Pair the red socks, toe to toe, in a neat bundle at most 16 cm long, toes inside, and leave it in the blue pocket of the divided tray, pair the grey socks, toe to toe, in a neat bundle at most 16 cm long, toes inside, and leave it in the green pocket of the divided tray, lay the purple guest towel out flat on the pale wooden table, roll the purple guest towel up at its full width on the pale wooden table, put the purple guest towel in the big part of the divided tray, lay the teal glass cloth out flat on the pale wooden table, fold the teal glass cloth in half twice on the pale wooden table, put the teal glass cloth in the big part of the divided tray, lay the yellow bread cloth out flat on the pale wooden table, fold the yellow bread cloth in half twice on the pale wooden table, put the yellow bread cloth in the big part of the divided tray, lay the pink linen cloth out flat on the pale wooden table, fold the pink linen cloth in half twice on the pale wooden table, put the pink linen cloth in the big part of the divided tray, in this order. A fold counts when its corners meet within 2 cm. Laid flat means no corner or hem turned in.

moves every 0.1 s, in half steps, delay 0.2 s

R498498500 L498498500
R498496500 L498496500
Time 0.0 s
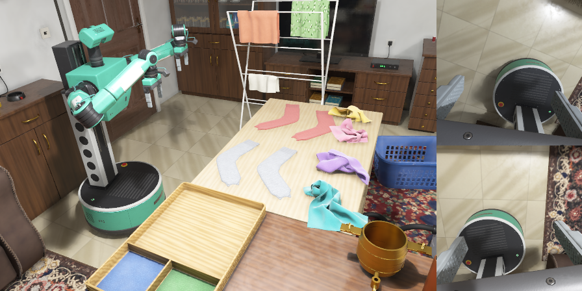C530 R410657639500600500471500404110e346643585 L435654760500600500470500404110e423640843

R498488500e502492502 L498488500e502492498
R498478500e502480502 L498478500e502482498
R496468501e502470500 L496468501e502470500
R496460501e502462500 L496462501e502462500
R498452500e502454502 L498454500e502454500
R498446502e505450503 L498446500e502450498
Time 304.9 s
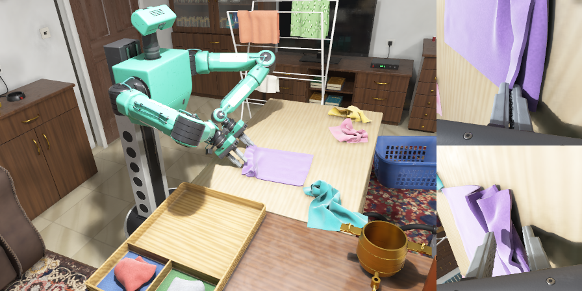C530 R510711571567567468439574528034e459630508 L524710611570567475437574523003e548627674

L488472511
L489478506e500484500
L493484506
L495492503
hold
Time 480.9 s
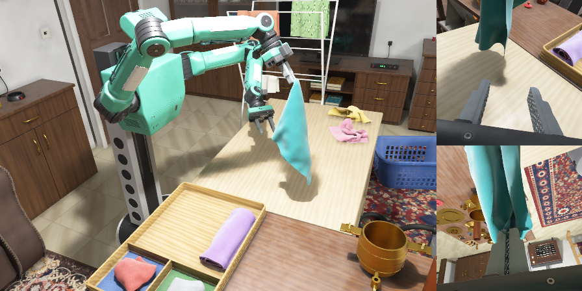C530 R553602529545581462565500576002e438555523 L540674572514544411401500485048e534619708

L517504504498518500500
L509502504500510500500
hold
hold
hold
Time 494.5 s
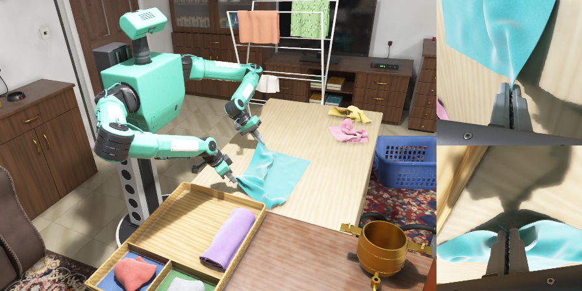C530 R496706531548586515471500596002e409617467 L535705603557580479433559545002e532655703

R475522516498500502500 L474518514495500497500e479538517
R472520514 L474516514495500497500e479536517
R472518514499500504500 L474514514495500497500e479534517
R475516516 L474514514496500499500e477530517
R481512514 L480510510496500499500e483522516
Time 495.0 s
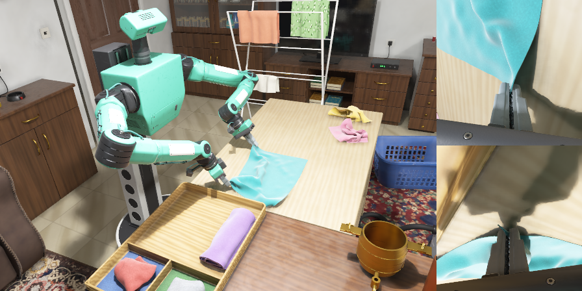C530 R489712536547587514472500596002e409621467 L528711607558578476435562543002e526666708

R484510510 L486508509
R491506504500500502500
hold
hold
R498498502 L498500500
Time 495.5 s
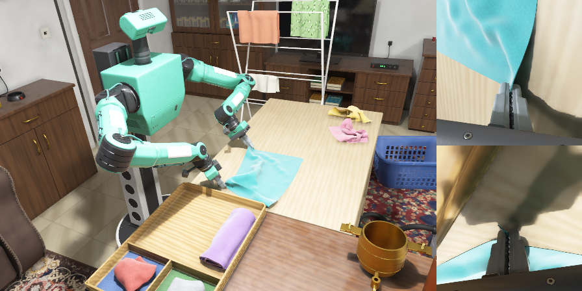C530 R486715538545588514472500596002e409623467 L524713609559577474435564541002e524669710

R498498502498500500514 L498498500500500500514
R496498501498500500510 L498498500500500500506
R496498499500500500532
R493498497500500500500 L498496500498502500503
R489498496498500500528 L497492503498502500515
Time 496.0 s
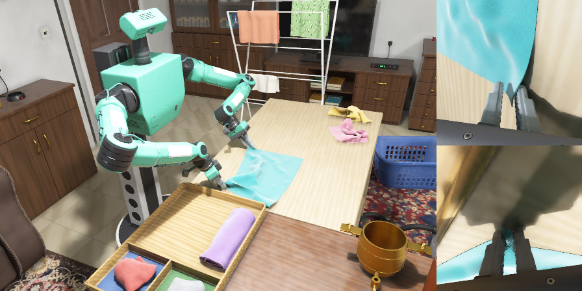C530 R486715538544589513472500596013e409623467 L524713609559577474435564541006e524669710

R487498497498500502500 L493490506
R483496497498500502503 L487490507
R481490498498500502500 L476490511500500502500
R479482496498500502500e481496496 L468488515503500503506e494512501
R485474497499500504500 L474482512504500507500e498506498
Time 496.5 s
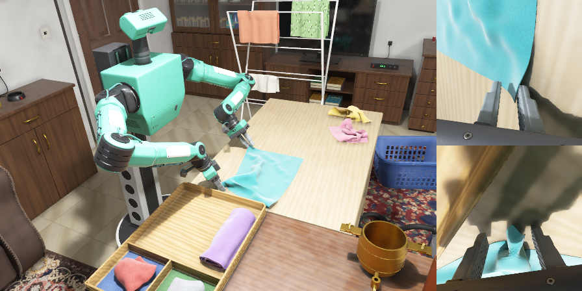C530 R483714537543589512472501596054e406622466 L523711610558577473435564541021e523668711

R491466498499500506500 L485474507505498513508
R498450498498500509500 L498456502508498519500
R502438500496500511505 L506444501509498525506
R506432499495498513500 L510434498510500527500
R509434496495498515496e517440515 L512432497508500527504e524456487
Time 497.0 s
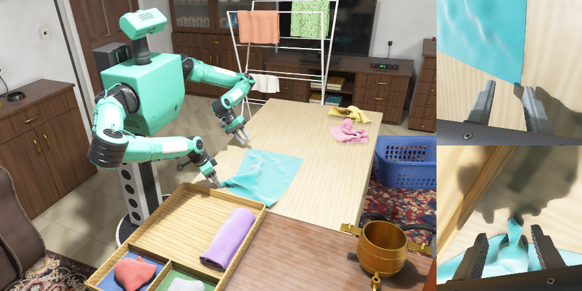C530 R480705536538592511472501596055e404615466 L519704612549584477428554544041e526665710

R512436491496496517500 L519436494508500527500e522456487
R516438486494492518500 L531442491506500527504
R525442482494490518500 L540446487504500528500
R531446481494492518500 L548446484504500528503
R537444480494492518500 L555446480503500526500
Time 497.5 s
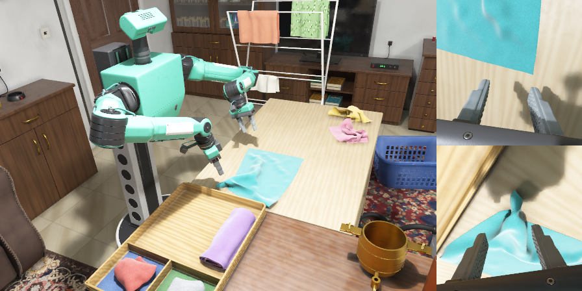C530 R484689534524597507467501595055e408601470 L525688610527595483417532546049e531655707

R539444479494492518500 L561448479503500526500
R533454483493492516500 L553456480504500520500
R526468486496494509500 L539468483503500514500
R512482491497498505500 L520482490502500508500
R503492497 L505492497500500502505
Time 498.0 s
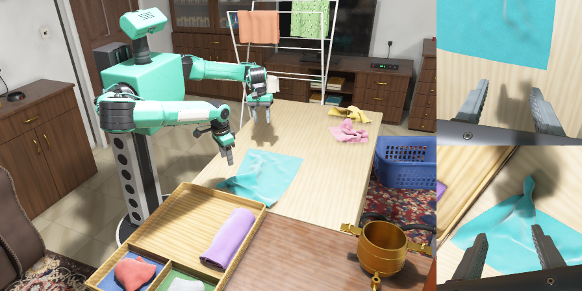C530 R493676528509600503461500592055e416595474 L539676605506599487413511547052e535650700

hold
hold
L498500500500500500497
L498500500
hold
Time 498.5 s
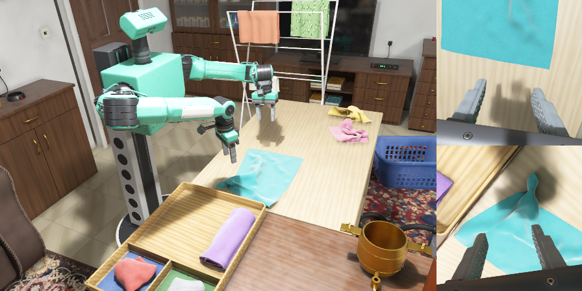C530 R495675528508600503460501592055e417594475 L541675604503599487412509548057e535650699

hold
R500504500502496498495 L486506483498500500496
R503510497502492498486 L471514461497500503488
R507518494502486498500 L452524437495500507500
R509524494503482495492 L442532420493502508491
